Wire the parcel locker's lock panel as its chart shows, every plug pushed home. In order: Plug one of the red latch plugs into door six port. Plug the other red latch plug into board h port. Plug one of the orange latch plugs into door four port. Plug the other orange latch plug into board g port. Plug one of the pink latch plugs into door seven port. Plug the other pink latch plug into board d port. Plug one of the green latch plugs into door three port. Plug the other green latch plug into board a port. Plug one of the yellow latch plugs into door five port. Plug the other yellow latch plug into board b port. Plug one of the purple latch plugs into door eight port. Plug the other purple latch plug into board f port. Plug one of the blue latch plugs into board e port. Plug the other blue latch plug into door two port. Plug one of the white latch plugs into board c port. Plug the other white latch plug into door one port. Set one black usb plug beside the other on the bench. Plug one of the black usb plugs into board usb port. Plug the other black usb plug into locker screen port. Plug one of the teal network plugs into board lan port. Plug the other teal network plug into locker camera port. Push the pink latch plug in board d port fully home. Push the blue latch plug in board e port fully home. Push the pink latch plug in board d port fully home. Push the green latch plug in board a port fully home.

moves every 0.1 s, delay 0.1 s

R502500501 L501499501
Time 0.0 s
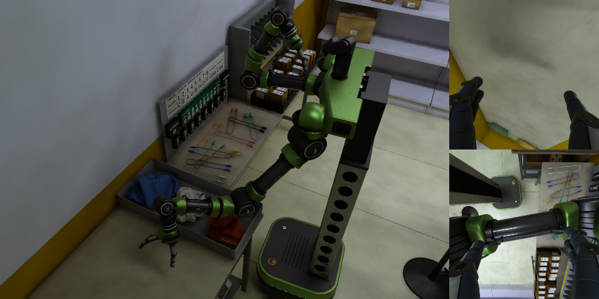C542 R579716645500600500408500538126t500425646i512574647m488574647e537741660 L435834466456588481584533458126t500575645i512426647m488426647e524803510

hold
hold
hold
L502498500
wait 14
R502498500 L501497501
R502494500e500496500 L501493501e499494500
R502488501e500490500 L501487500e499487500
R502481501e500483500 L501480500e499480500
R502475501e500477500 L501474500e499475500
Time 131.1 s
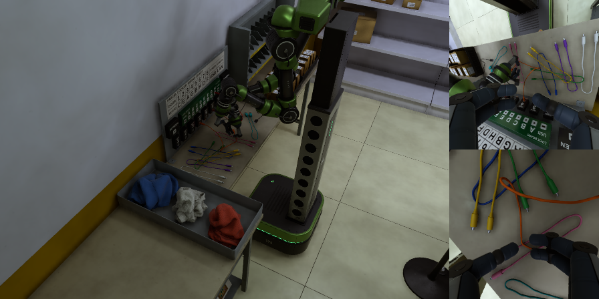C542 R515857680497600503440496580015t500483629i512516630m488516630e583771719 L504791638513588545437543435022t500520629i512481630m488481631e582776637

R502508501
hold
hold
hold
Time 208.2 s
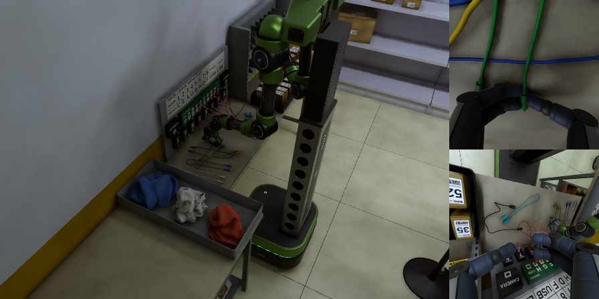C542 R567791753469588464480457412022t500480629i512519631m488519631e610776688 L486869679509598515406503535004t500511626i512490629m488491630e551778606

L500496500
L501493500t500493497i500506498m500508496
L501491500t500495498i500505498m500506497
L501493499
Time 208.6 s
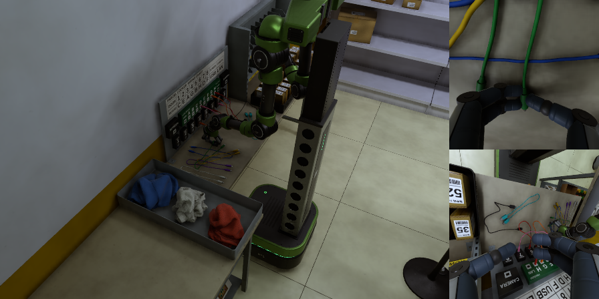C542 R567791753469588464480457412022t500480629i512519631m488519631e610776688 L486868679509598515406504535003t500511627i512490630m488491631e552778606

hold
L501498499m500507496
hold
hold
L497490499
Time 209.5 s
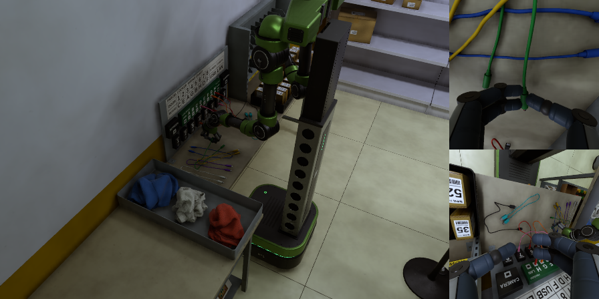C542 R567791753469588464480457412022t500480629i512519631m488519631e610776688 L482855677509598520405502531004t500511627i512490630m488491631e554778604

L483435484517483497500
L482430480520479495500t500493497i500506497m500508496
L483429477522477493500t500492496i500507496m500509495
L484429475524476491500t500491495i500508496
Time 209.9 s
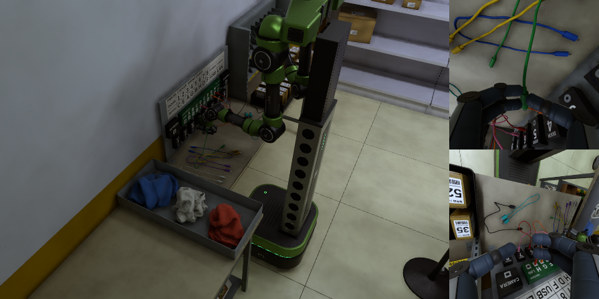C542 R567791753469588464480457412022t500480629i512519631m488519631e610776688 L477836672507591540401503512003t500511627i512490630m488491631e562777599

L485429474525477489500m500510494
L486428473526478488500
L488429473527480488500
L491429473528482489500
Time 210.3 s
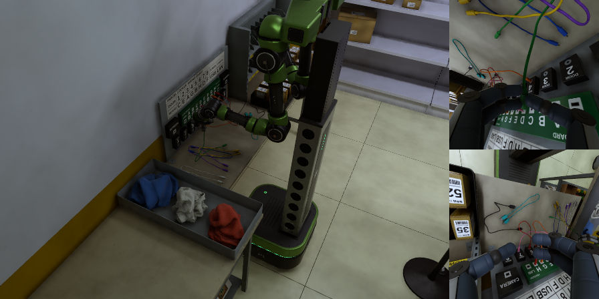C542 R567791753469588464480457412022t500480629i512519631m488519631e610776688 L472809663503572569403518486003t500510626i512490630m488491631e568776601

L494429473529484489500
L497428473529487490500
L499428473529489491500
L501428473528492493500
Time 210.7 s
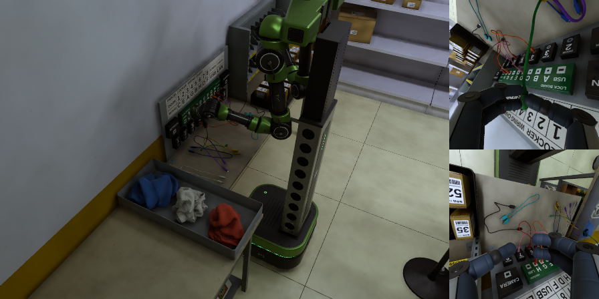C542 R567791753469588464480457412022t500480629i512519631m488519631e610776688 L470785655497545589408534480002t500510626i512490630m488491631e571776606

L502429474527495495500
L503428474526499497500
L503428474524502499500
L503428475521505503500
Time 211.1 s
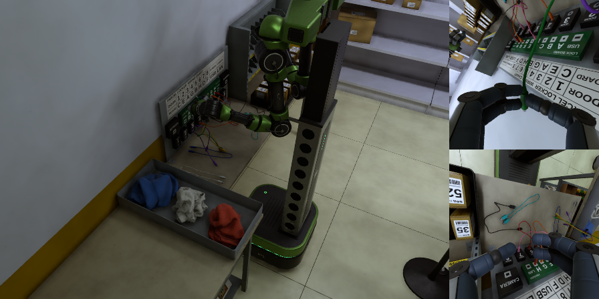C542 R567791753469588464480457412022t500480629i512519631m488519631e610776688 L471764648496521598410542487002t500510626i512490631m488491631e567776611

L503428476518508506500
L504427478514511509500
L505426481511514512500
L507424485506517516500
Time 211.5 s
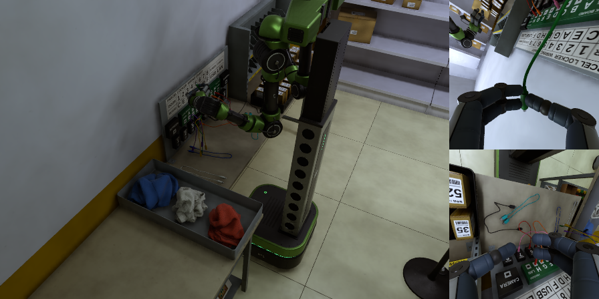C542 R567791753469588464480457412022t500480629i512519631m488519631e610776688 L472739641505504600406534504002t500510626i512490630m488491631e553778609

L508424489502519519500
L509428493498519521500
L509434495496518522500
L509444497495514520500
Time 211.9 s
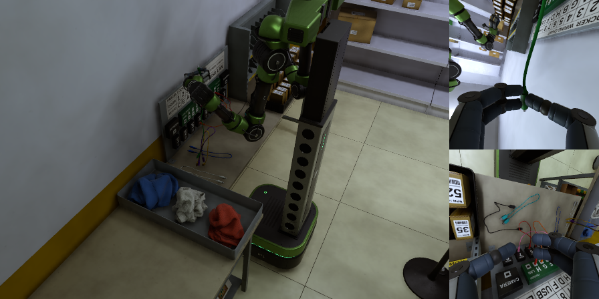C542 R567791753469588464480457412022t500480629i512519631m488519631e610776688 L474716638525508597404513523002t500510626i512490630m488491631e529775599

L508456498495511516500
L506472499496506510500
L504486500498503505500
Lt500493497i500507496m500509495
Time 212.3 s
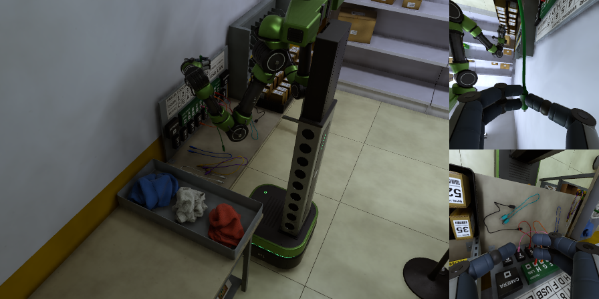C542 R567791753469588464480457412022t500480629i512519631m488519631e610776688 L476705637532517593405501532002t500510626i512490631m488491631e515770594

Lt500495498i500506497m500507496
L502499500
hold
hold
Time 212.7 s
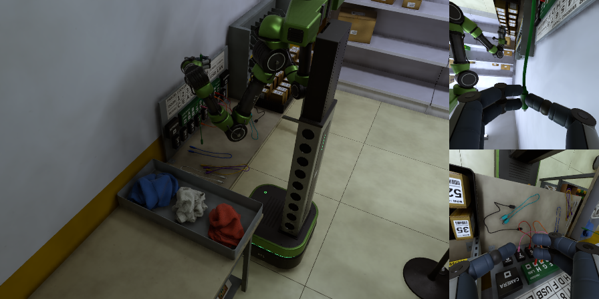C542 R567791753469588464480457412022t500480629i512519631m488519631e610776688 L476704637532517593405500532003t500510627i512490631m488491631e515770594

hold
L502499500
hold
hold
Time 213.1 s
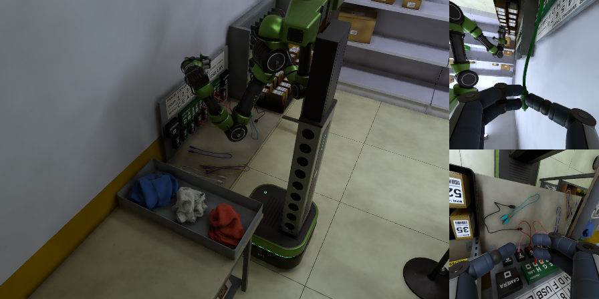C542 R567791753469588464480457412022t500480629i512519631m488519631e610776688 L476704637532517593405500532003t500510627i512490631m488491631e515770594

hold
hold
hold
hold
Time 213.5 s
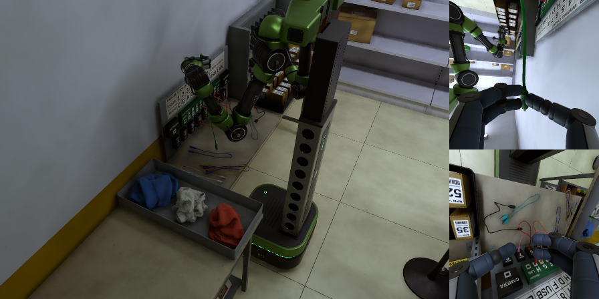C542 R567791753469588464480457412022t500480629i512519631m488519631e610776688 L476704637532517593405500532003t500510627i512490631m488491631e515770594

hold
hold
hold
hold
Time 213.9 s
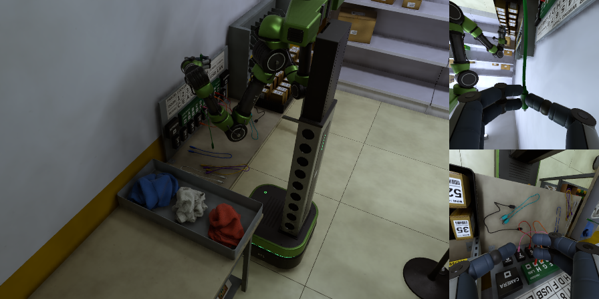C542 R567791753469588464480457412022t500480629i512519631m488519631e610776688 L476704637532517593405500532003t500510627i512490631m488491631e515770594

hold
hold
hold
hold
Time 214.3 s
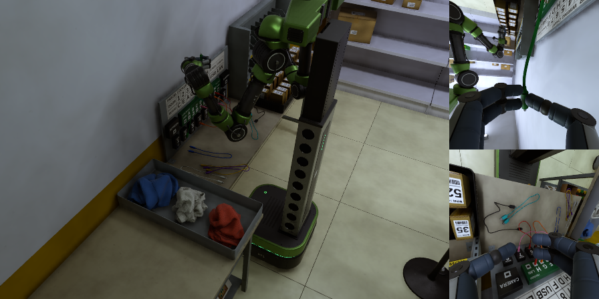C542 R567791753469588464480457412022t500480629i512519631m488519631e610776688 L476704637532517593405500532003t500510627i512490631m488491631e515770594

hold
hold
hold
hold
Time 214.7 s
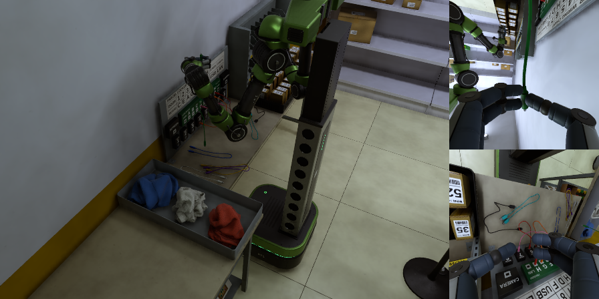C542 R567791753469588464480457412022t500480629i512519631m488519631e610776688 L476704637532517593405500532003t500510627i512490631m488491631e515770594

hold
hold
hold
hold
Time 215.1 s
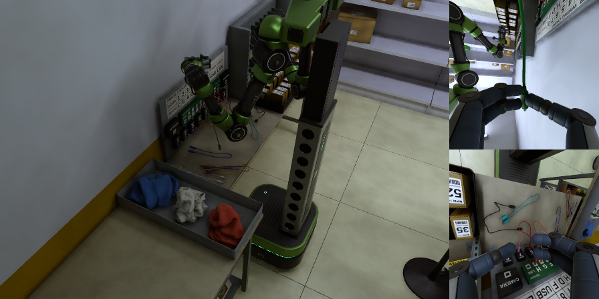C542 R567791753469588464480457412022t500480629i512519631m488519631e610776688 L476704637532517593405500532003t500510627i512490631m488491631e515770594

hold
hold
hold
hold
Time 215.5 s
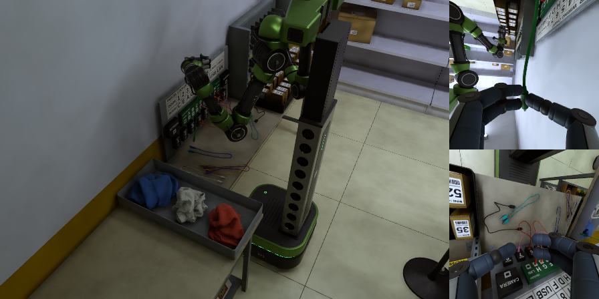C542 R567791753469588464480457412022t500480629i512519631m488519631e610776688 L476704637532517593405500532003t500510627i512490631m488491631e515770594

hold
hold
hold
hold
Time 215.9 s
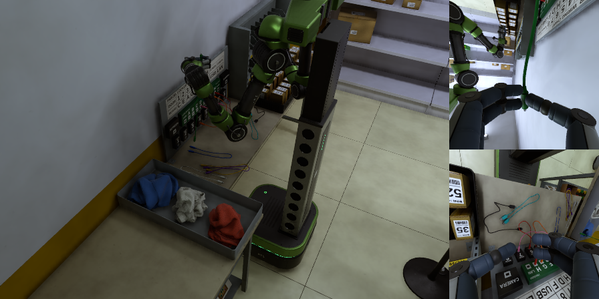C542 R567791753469588464480457412022t500480629i512519631m488519631e610776688 L476704637532517593405500532003t500510627i512490631m488491631e515770594

hold
hold
hold
hold
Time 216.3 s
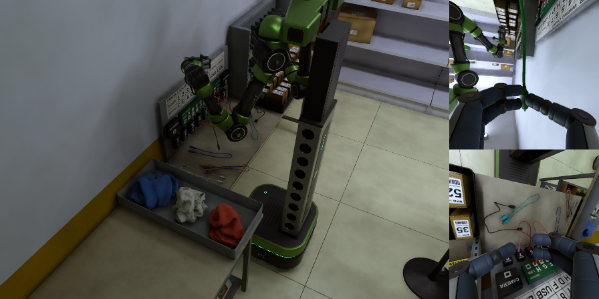C542 R567791753469588464480457412022t500480629i512519631m488519631e610776688 L476704637532517593405500532003t500510627i512490631m488491631e515770594

hold
hold
hold
hold
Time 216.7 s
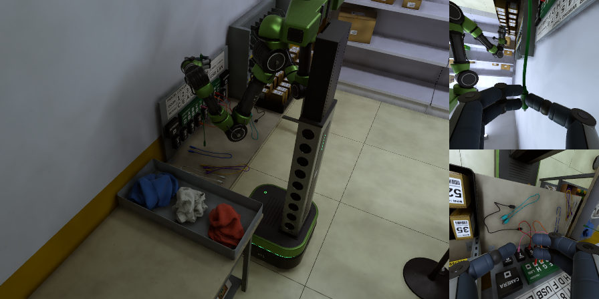C542 R567791753469588464480457412022t500480629i512519631m488519631e610776688 L476704637532517593405500532003t500510627i512490631m488491631e515770594

hold
hold
hold
hold
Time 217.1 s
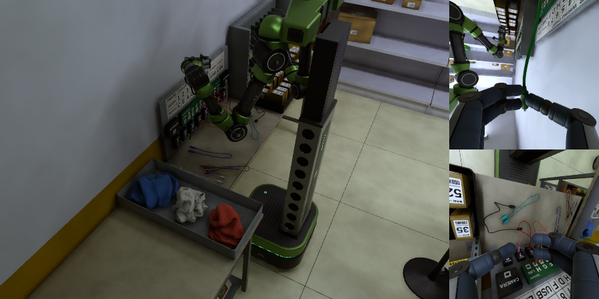C542 R567791753469588464480457412022t500480629i512519631m488519631e610776688 L476704637532517593405500532003t500510627i512490631m488491631e515770594

hold
hold
hold
hold
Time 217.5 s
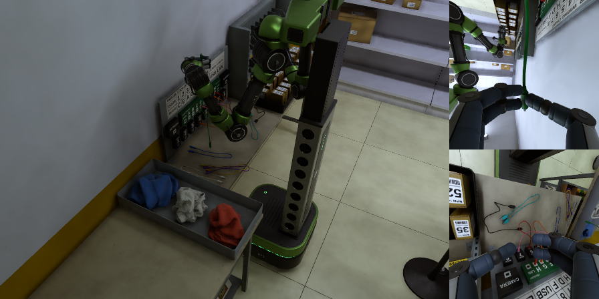C542 R567791753469588464480457412022t500480629i512519631m488519631e610776688 L476704637532517593405500532003t500510627i512490631m488491631e515770594

hold
hold
hold
hold
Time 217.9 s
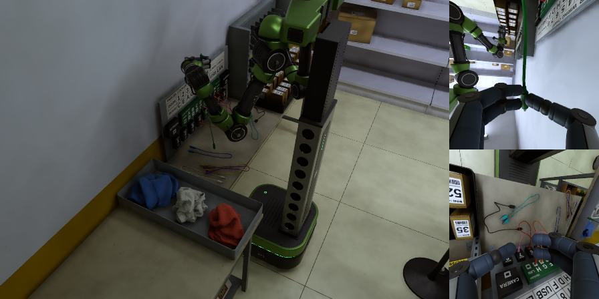C542 R567791753469588464480457412022t500480629i512519631m488519631e610776688 L476704637532517593405500532003t500510627i512490631m488491631e515770594

hold
hold
hold
hold
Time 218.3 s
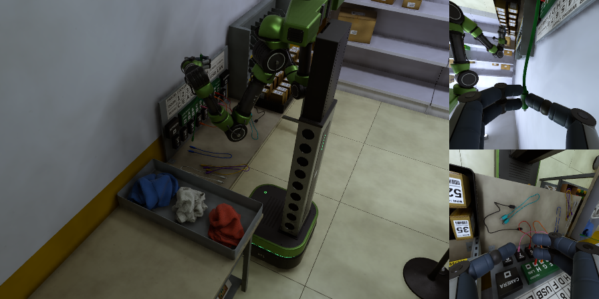C542 R567791753469588464480457412022t500480629i512519631m488519631e610776688 L476704637532517593405500532003t500510627i512490631m488491631e515770594

hold
hold
hold
hold
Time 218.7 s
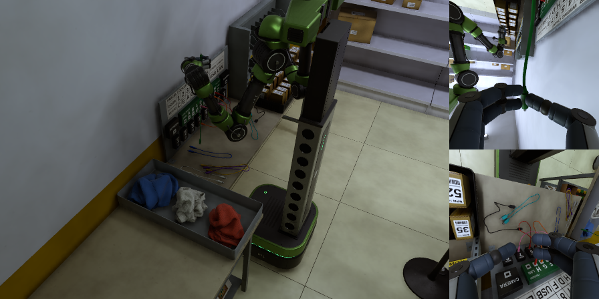C542 R567791753469588464480457412022t500480629i512519631m488519631e610776688 L476704637532517593405500532003t500510627i512490631m488491631e515770594

hold
hold
hold
hold
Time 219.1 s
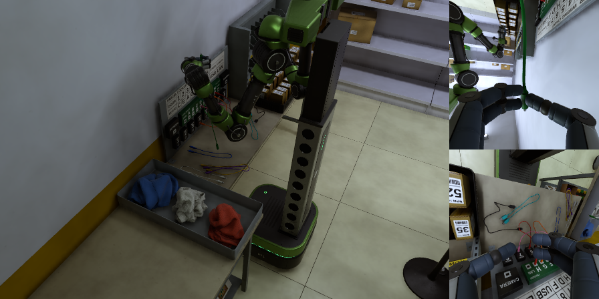C542 R567791753469588464480457412022t500480629i512519631m488519631e610776688 L476704637532517593405500532003t500510627i512490631m488491631e515770594

hold
hold
hold
hold
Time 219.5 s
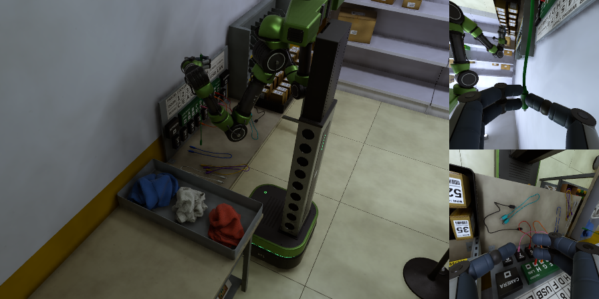C542 R567791753469588464480457412022t500480629i512519631m488519631e610776688 L476704637532517593405500532003t500510627i512490631m488491631e515770594

hold
hold
hold
hold
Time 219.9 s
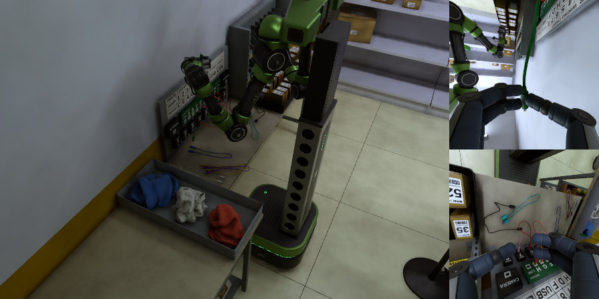C542 R567791753469588464480457412022t500480629i512519631m488519631e610776688 L476704637532517593405500532003t500510627i512490631m488491631e515770594

hold
hold
hold
hold
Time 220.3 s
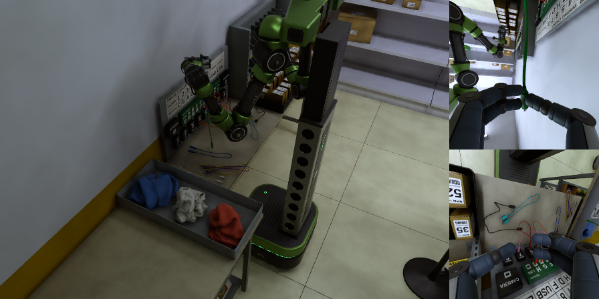C542 R567791753469588464480457412022t500480629i512519631m488519631e610776688 L476704637532517593405500532003t500510627i512490631m488491631e515770594

hold
hold
hold
hold
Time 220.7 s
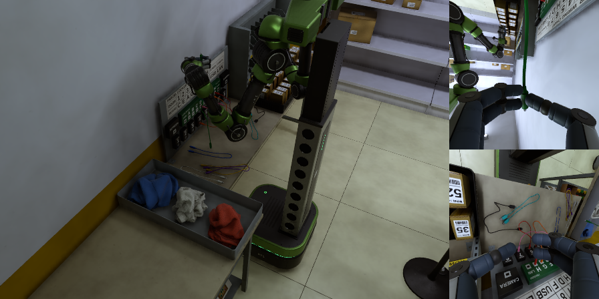C542 R567791753469588464480457412022t500480629i512519631m488519631e610776688 L476704637532517593405500532003t500510627i512490631m488491631e515770594

hold
hold
hold
hold
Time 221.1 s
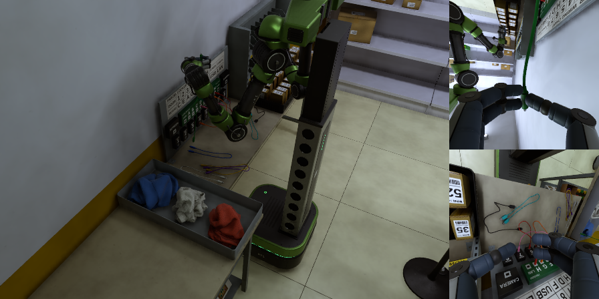C542 R567791753469588464480457412022t500480629i512519631m488519631e610776688 L476704637532517593405500532003t500510627i512490631m488491631e515770594

hold
hold
hold
hold
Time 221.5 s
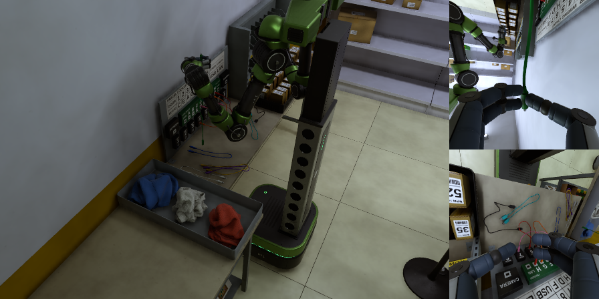C542 R567791753469588464480457412022t500480629i512519631m488519631e610776688 L476704637532517593405500532003t500510627i512490631m488491631e515770594

hold
hold
hold
hold
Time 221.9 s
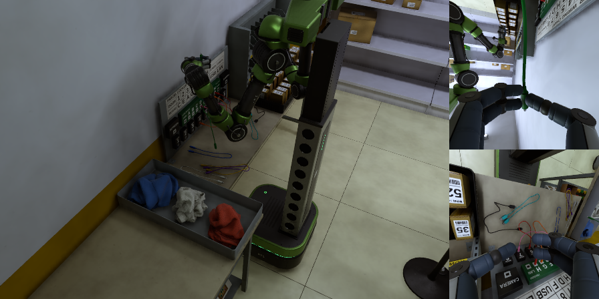C542 R567791753469588464480457412022t500480629i512519631m488519631e610776688 L476704637532517593405500532003t500510627i512490631m488491631e515770594

hold
hold
hold
hold
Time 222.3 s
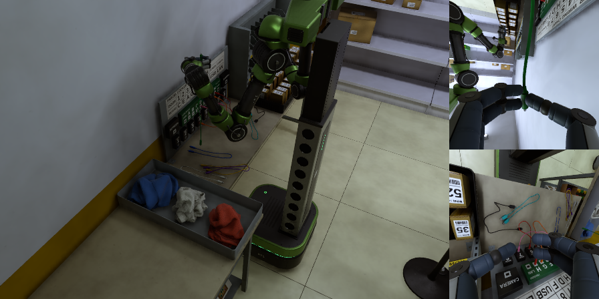C542 R567791753469588464480457412022t500480629i512519631m488519631e610776688 L476704637532517593405500532003t500510627i512490631m488491631e515770594

hold
hold
hold
hold
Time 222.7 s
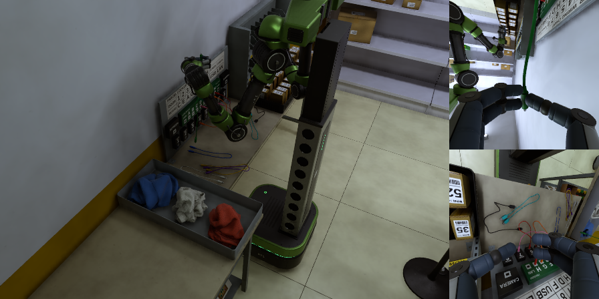C542 R567791753469588464480457412022t500480629i512519631m488519631e610776688 L476704637532517593405500532003t500510627i512490631m488491631e515770594

hold
hold
hold
hold
